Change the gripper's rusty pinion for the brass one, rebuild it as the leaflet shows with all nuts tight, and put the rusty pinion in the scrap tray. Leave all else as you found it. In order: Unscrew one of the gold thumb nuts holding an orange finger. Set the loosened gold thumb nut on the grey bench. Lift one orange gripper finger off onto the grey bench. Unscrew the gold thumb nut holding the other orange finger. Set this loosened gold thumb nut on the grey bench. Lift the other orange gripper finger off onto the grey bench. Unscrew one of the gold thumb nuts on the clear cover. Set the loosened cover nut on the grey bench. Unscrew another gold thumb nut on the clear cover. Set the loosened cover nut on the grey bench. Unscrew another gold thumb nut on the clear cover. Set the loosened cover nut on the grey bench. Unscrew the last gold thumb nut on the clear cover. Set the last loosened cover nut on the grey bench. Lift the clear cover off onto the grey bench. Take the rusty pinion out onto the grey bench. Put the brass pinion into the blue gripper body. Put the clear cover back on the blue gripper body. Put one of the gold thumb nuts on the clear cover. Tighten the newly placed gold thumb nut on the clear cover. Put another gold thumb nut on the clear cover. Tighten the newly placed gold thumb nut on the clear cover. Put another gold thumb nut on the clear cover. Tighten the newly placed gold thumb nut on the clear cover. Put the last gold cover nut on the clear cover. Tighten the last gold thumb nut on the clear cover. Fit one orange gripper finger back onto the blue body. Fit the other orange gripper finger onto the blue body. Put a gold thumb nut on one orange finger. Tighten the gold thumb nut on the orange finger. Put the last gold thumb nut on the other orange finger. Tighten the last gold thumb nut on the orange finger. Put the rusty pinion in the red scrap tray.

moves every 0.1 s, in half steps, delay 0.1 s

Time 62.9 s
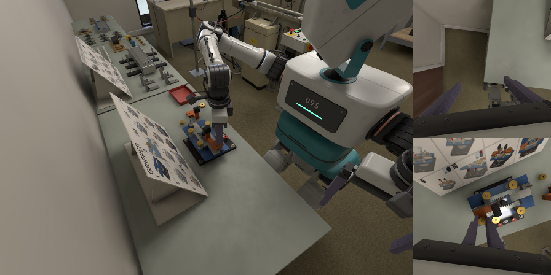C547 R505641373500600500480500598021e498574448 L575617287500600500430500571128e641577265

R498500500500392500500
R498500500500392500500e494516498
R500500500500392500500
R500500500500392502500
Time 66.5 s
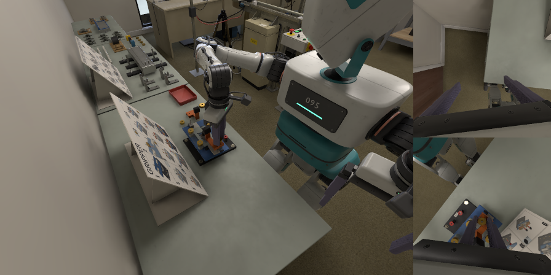C547 R504641373500600500435500424028e495585447 L575617287500600500430500571128e641577265

R500500500500618500500
R500500500500618500500e506482502
R500498500500618500500
R500500500500618500500
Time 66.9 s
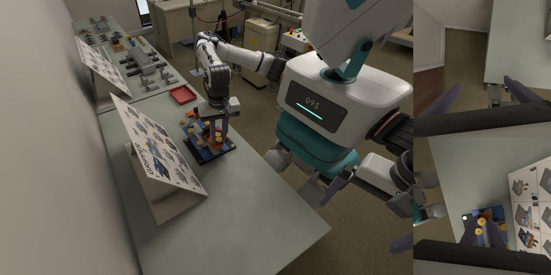C547 R504641373500600500401500514028e496581448 L575617287500600500430500571128e641577265

R500500500500616500500e508480502
R500500500500616500500
R500500500500618500500e508478502
R500500500498618498500
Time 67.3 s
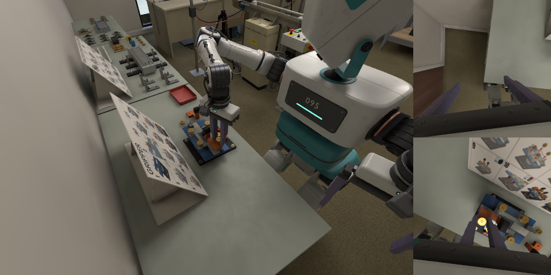C547 R504641373500600500439500580028e497577448 L575617287500600500430500571128e641577265

R500500500500618498500e510478502
R500500500500618500500
R500498500500618500500
R502500500500616500500e512476502
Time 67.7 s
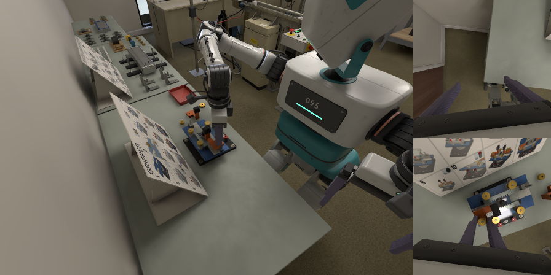C547 R504641373500600500524500597028e499572448 L575617287500600500430500571128e641577265

R500500500500616500500
R500500500500590500500
R500500500498544500500
hold
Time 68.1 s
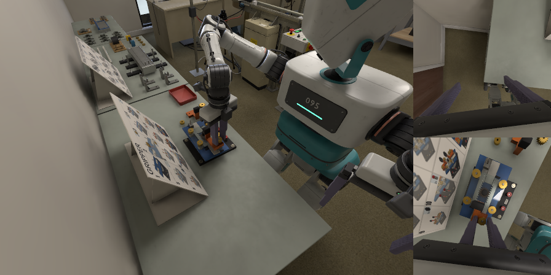C547 R505641373500600500577500564028e501569448 L575617287500600500430500571128e641577265

R500500500500500500500
hold
R500500500500500500472
hold
hold
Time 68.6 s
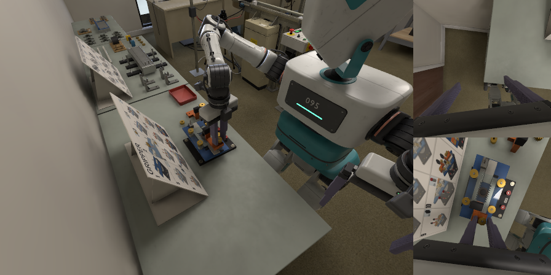C547 R505641373500600500577500563028e501569448 L575617287500600500430500571128e641577265

hold
hold
hold
R500500500500476500500
R500500500500432500500e494510498
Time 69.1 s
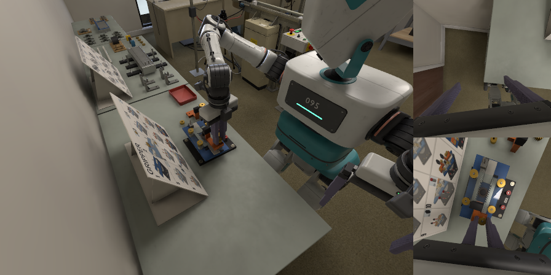C547 R505641373500600500576500565022e501569448 L575617287500600500430500571128e641577265

R500500500500402500500
R500500500500394500500
R500500500500392500500e492518498
R498500500500392500500
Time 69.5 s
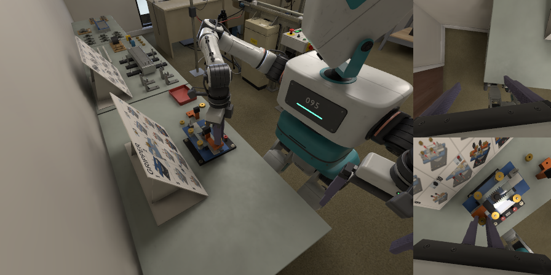C547 R505641373500600499514501599022e499573448 L575617287500600500430500571128e641577265

R498500500500392500500
R500500500500392502500
R500500500500392502500e494514498
R500500500500392500500
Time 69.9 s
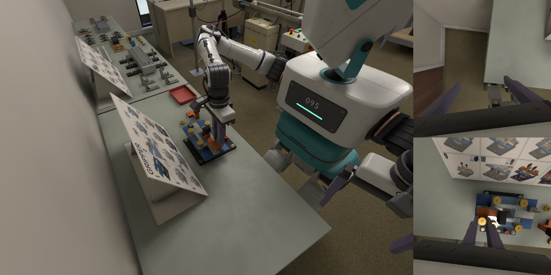C547 R504641373500600499437501578022e497578448 L575617287500600500430500571128e641577265

R500500500502392500500
R500500500500392502500e494514496
R500500498500392502500
R500500498500392500500
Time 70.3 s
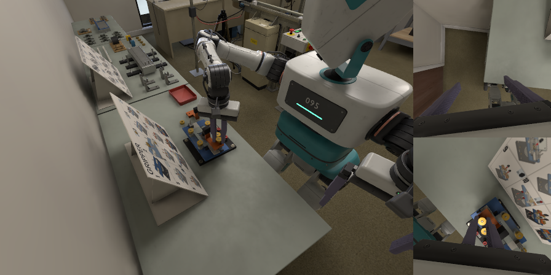C547 R504641373500600500400500507022e496581447 L575617287500600500430500571128e641577265

R500500500500392500500e496514498
R500500500500392500500
R500500500500392500500
R500500500500392500500e496512500
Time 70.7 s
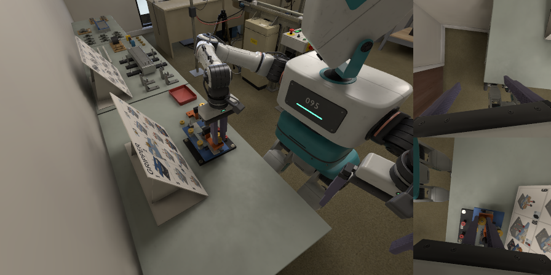C547 R504641373500600500427500432022e494585446 L575617287500600500430500571128e641577265

R500500500498392500500
R500500500498392500500
R500500500500392500500e496514498
R500500500500392500500
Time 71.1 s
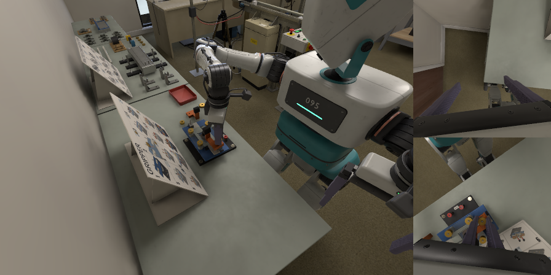C547 R504641373500600500500500400022e494588446 L575617287500600500430500571128e641577265

R500500500500392500500
R500500500500392500500e498508498
R500500500500392500500
R500500500498392500500
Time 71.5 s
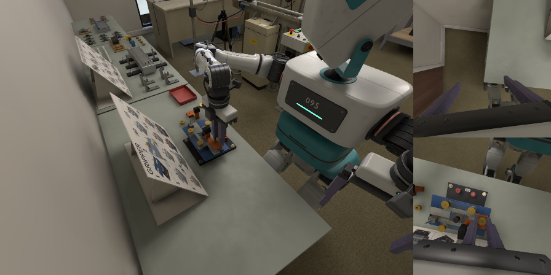C547 R504641373500600500573500432022e493591445 L575617287500600500430500571128e641577265

R500500500498416500510
R500500500500460500507
hold
hold
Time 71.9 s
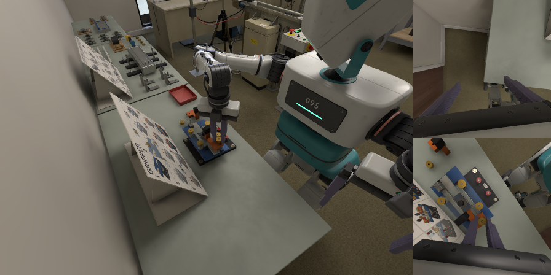C547 R504641373500600500596500474022e493593445 L575617287500600500430500571128e641577265

hold
hold
R500500500500526500500
R500500500500574500500e502488504
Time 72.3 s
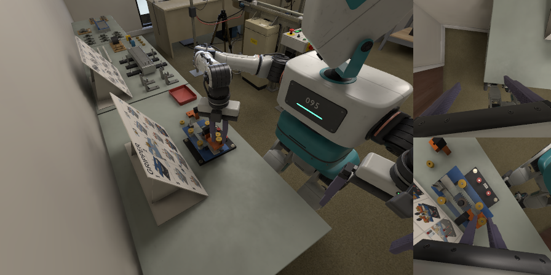C547 R504641373500600500596500471029e493593445 L575617287500600500430500571128e641577265

R500500500500606500500
R500500500500616500500e504482506
R500500500500618500500
R498498500500618500500
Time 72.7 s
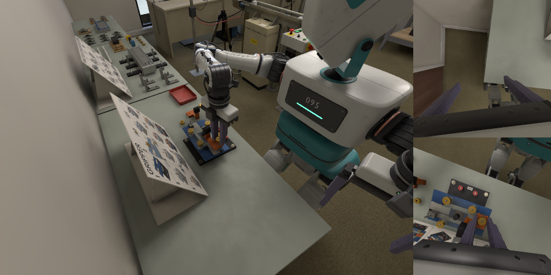C547 R504641373500600500547500412029e493589446 L575617287500600500430500571128e641577265

R500500500500616500500e504484504
R500500500500616500500
R500500500500618500500
R500500500500618500500e506482504
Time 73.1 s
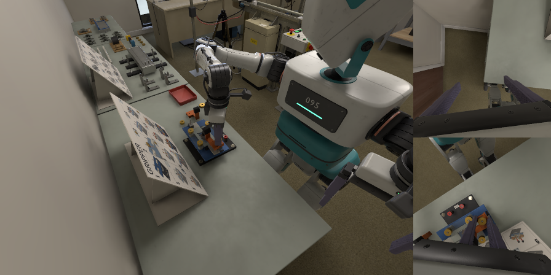C547 R504641373500600500462500408029e494586446 L575617287500600500430500571128e641577265

R500500500500618500500
R500498500500616500500
R500500500500616500500e506480504
R500500500500618500500
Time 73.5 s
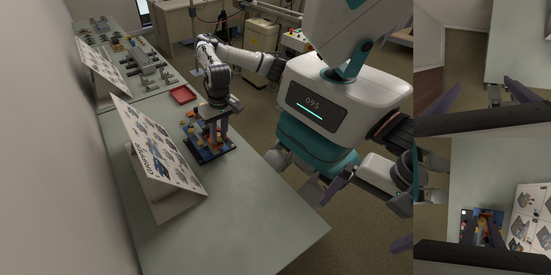C547 R504641373500600500404500472029e495582447 L575617287500600500430500571128e641577265

R500500500500618500500
R500500500500616500500e508480504
R500500498498616500500
R500500500500618500500
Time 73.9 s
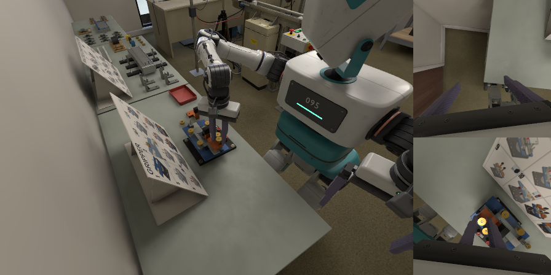C547 R504641373500600500418500557029e497578448 L575617287500600500430500571128e641577265

R500500500500618498500e510478502
R500500500500616500500
R502498500500616500500
R500500500498618500500e510478502
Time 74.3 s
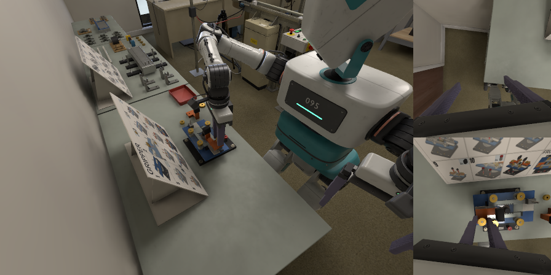C547 R504641373500600500492500600029e499573448 L575617287500600500430500571128e641577265

R500500500498618500500
R500500500500616500500
R500500500500590500500e510482500
R500500500500544500500
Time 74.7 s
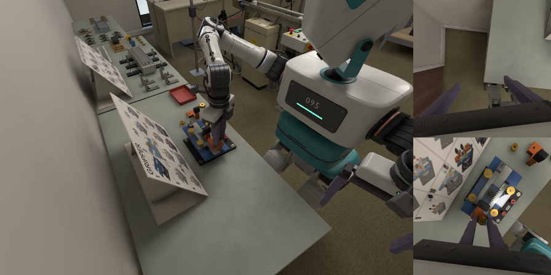C547 R504641373500600500571500571029e501569448 L575617287500600500430500571128e641577265

hold
hold
R500500500500498500471
hold
hold
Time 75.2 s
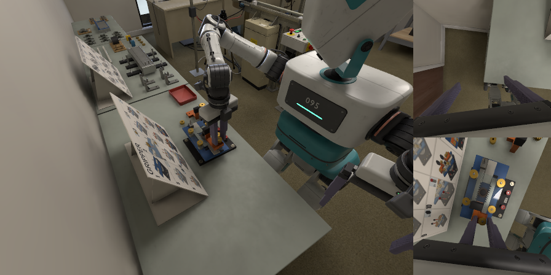C547 R504641373500600500578500563029e501568448 L575617287500600500430500571128e641577265

hold
R500500500500492500500
R500500500500456500500
R500500500500414500500
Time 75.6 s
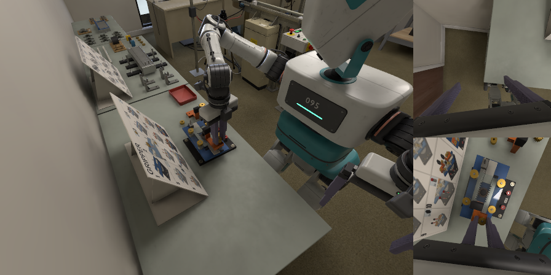C547 R504641373500600500573500568023e501569448 L575617287500600500430500571128e641577265

R500500500500396500500e490520502
R500500500500392500500
R500500500500392500500e492518498
R500500500502392500500
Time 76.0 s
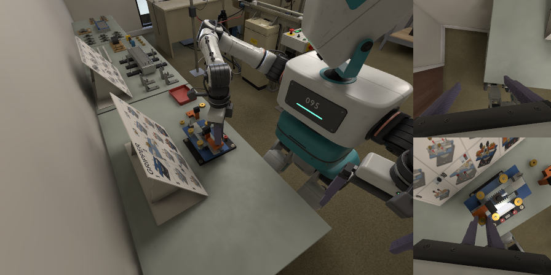C547 R504641373500600499504501600023e499574449 L575617287500600500430500571128e641577265

R500500500502392500500
R500500500500392500500e492516498
R500500500500392500500
R500500500500392502500
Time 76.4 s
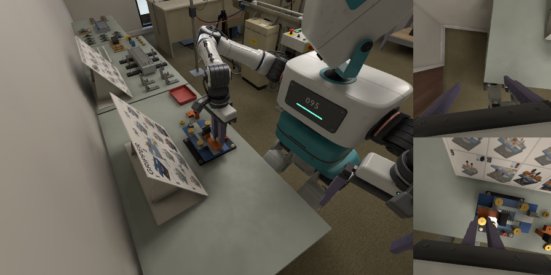C547 R504641373501600499430501571023e497578448 L575617287500600500430500571128e641577265

R500500500500392502500e496512496
R498500500502392502500
R500500500502392502500
R500500500500392500500
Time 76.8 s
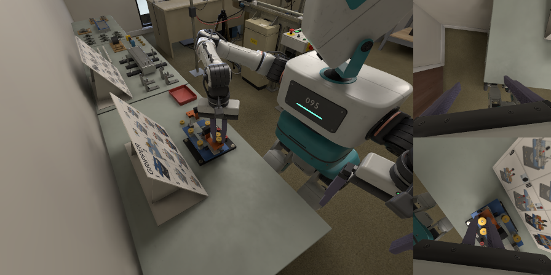C547 R504641373500600500400500497023e495582447 L575617287500600500430500571128e641577265

R500500500500392500500e496512498
R500500500500392500500
R500500500500392500500
R500500500498392500500e496514500
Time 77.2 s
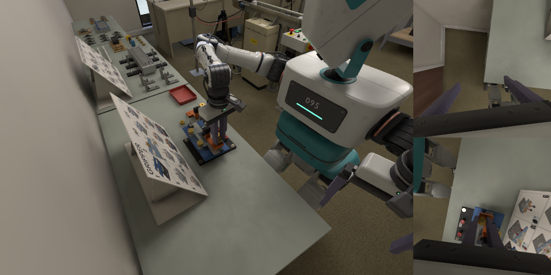C547 R504641373500600500434500425023e494586446 L575617287500600500430500571128e641577265

R500500500498392500500
R500500500500392500500
R500500500500392500500e496514498
R500500500500392500500
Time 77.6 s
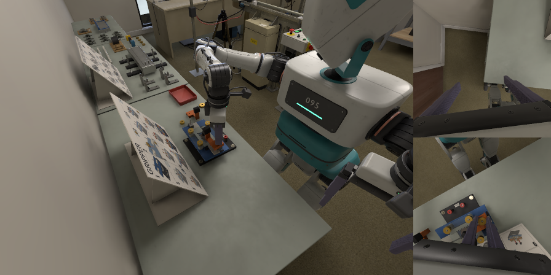C547 R504641373500600500510500400023e493589446 L575617287500600500430500571128e641577265

R500500500498392500500
R500500500498392500500e498512500
R500500500500392500500
R500500500500400500510
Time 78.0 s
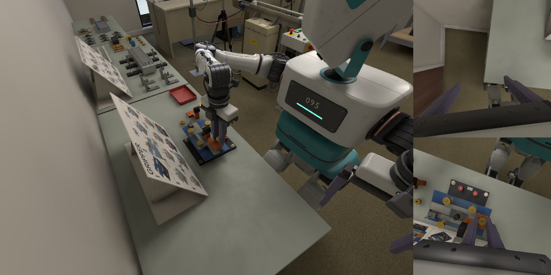C547 R504641373500600500579500439023e493591445 L575617287500600500430500571128e641577265

R500500500500438500506
hold
hold
hold
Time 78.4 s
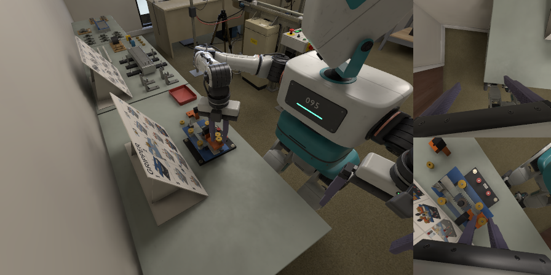C547 R504641373500600500596500472033e493593445 L575617287500600500430500571128e641577265

hold
R500500500500508500500
R500500500500548500500e502490504
R500500498500592500500
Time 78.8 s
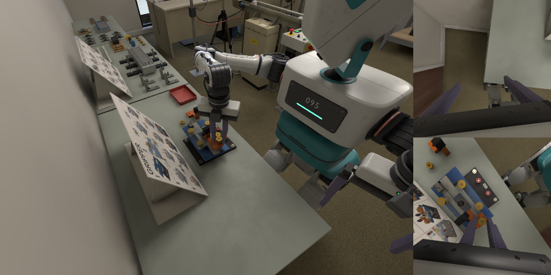C547 R504641373500600500594500466029e493592445 L575617287500600500430500571128e641577265

R500500500500614500500e504482506
R500500500498618500500
R498500500500616500500
R500500500500616498500e504484504
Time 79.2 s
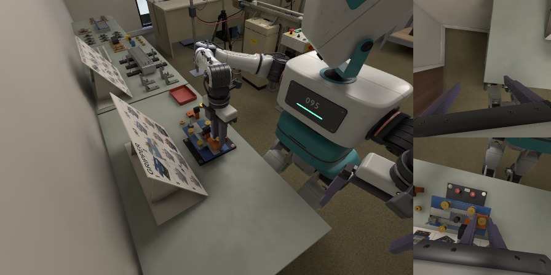C547 R504641373500600500537500407029e493589446 L575617287500600500430500571128e641577265

R500500500500618500500
R500498502500618500500
R500500500500616500500e504486504
R500500500500616500500
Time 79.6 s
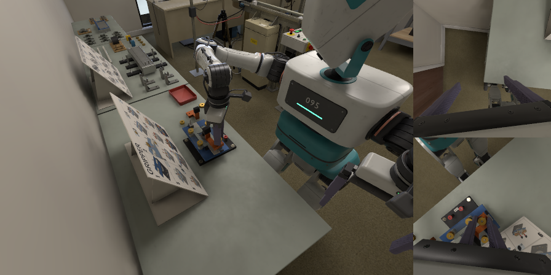C547 R504641373500600500451500413029e494586447 L575617287500600500430500571128e641577265

R500500500500616500500e506480502
R500500500500616500500
R500500500500618500500
R500500500500618498500e508480502
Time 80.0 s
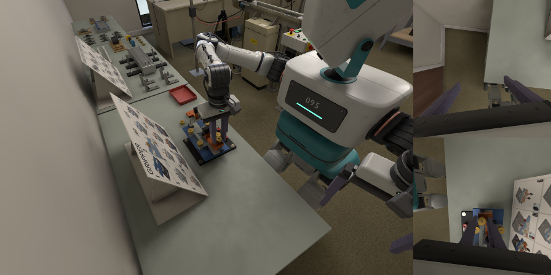C547 R504641373500600500402500483029e495582447 L575617287500600500430500571128e641577265

R500500500500616498500
R500498500500616500500
R500500500500616500500e508480502
R500500500500616500500
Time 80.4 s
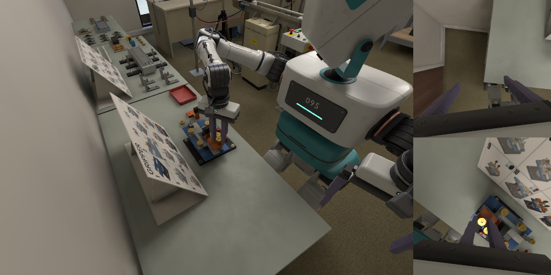C547 R504641373500600500424500565029e497577448 L575617287500600500430500571128e641577265

R500500498500618500500
R500500500500618500500e510478502
R500500500500616500500
R502498500500616500500
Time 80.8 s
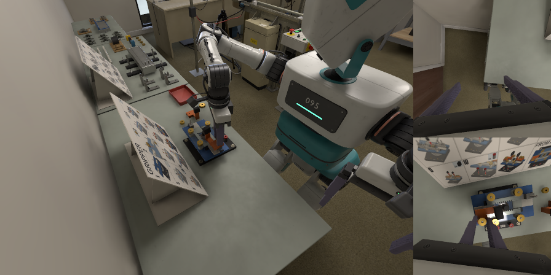C547 R504641373500600500503500600029e499573448 L575617287500600500430500571128e641577265

R500500500498616500500e512476502
R500500500498608500500
R500500500500568500500
R500500500500524500500
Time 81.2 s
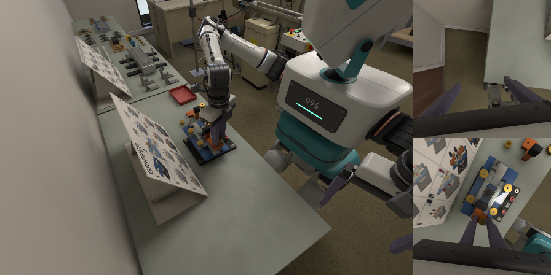C547 R504641373500600500575500567029e501569448 L575617287500600500430500571128e641577265

hold
hold
R500500500500500500471
hold
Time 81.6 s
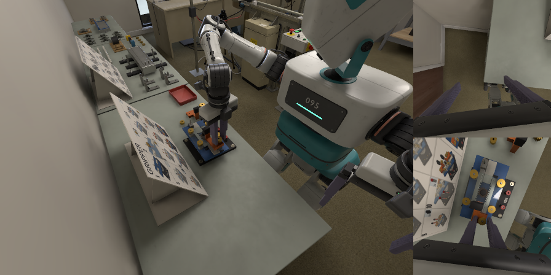C547 R504641373500600500578500563029e501569448 L575617287500600500430500571128e641577265

hold
hold
R500500500500492500500
R500500500500454500500
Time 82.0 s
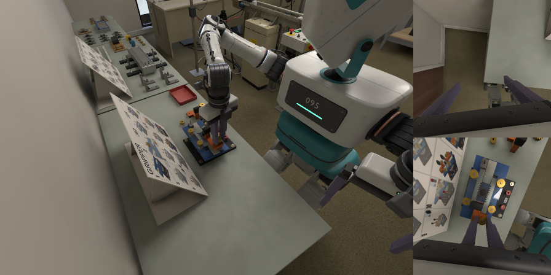C547 R504641373500600500576500565023e501569448 L575617287500600500430500571128e641577265

R500500500500412500500e492514500
R500500500500392500500
R500500500500390500500
R500500500500390500500e492518498
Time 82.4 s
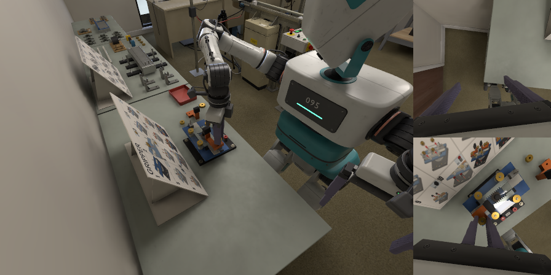C547 R504641373500600499513501599023e499574449 L575617287500600500430500571128e641577265

R500500500502388500500
R500500500502388502500
R500500500500390502500e492518498
R500500500500390500500
